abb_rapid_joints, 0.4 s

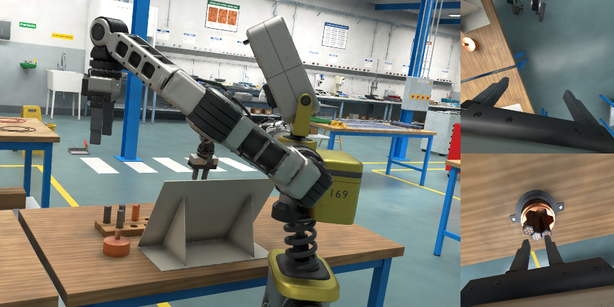R joints 82 99 -97 68 -89 66 -148, 277 -721 122, 11 -18 -98, 88 48 2, 30. L joints 122 31 -93 61 -72 115 -147, 503 234 448, 0 0 -100, 0 100 0, 110. Torso joints 485. Base. Camera 302 1314 637, -7 -98 -18, -99 5 12
T_ROB_R: MoveAbsJ [81.8,98.6,-96.8,67.8,-88.8,65.8,-148.1], vmax, fine, tool0;
T_ROB_R: g_MoveTo 29.7;
T_ROB_L: MoveAbsJ [122.0,31.1,-92.8,60.8,-71.9,115.0,-147.0], vmax, fine, tool0;
T_ROB_L: g_MoveTo 110.0;
Set_torso [485.5];
Set_base [0.0,0.0,0.0];

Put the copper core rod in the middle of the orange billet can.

T_ROB_R: MoveAbsJ [82.0,96.3,-90.9,75.8,-93.5,73.3,-137.9], vmax, fine, tool0;
T_ROB_L: MoveAbsJ [122.0,31.0,-92.8,60.7,-71.9,115.0,-147.0], vmax, fine, tool0;
